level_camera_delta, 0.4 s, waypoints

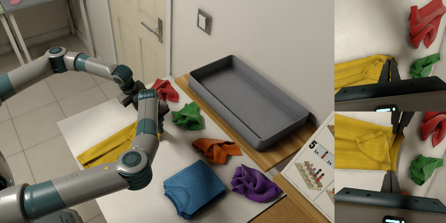R -30 1046 870, 16 97 18, 75 -24 62, 2. L -122 1043 980, 26 96 7, 74 -24 62, 5. Base. Camera 1115, 0 73 69, 100 0 0

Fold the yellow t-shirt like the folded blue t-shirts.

R487463488506500494498 L486464490505499494502 B500500500
